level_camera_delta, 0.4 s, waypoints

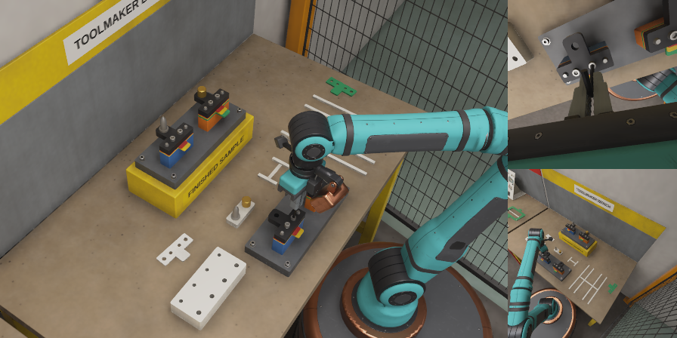R 174 1133 883, -1 100 0, 66 1 75, 6. Camera 1292, 5 76 65, 100 -7 0

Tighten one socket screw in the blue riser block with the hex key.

R500501500500527500494
